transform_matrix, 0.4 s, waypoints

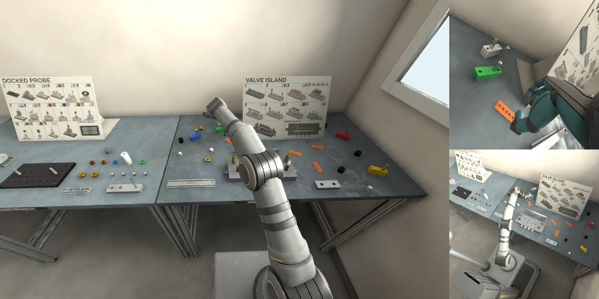R 650 106 53, 0 0 -100, 74 -68 0, 18, tips 14 18 90, 14 61 92, 5 37 63. Base. Camera 22 157 551, 72 -2 -70, -3 -100 0
matrix: 0.677 0.736 0.000 0.650 0.736 -0.677 0.001 0.106 0.000 0.000 -1.000 0.053; gripper: 0.018; thumb: 0.014 0.018 0.090; index: 0.014 0.061 0.092; middle: 0.005 0.037 0.063
base: 0.000 0.000 0.000

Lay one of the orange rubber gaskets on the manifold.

matrix: 0.664 0.747 0.000 0.648 0.747 -0.664 0.000 0.106 0.000 0.000 -1.000 -0.003; thumb: 0.014 0.017 0.091; index: 0.014 0.061 0.091
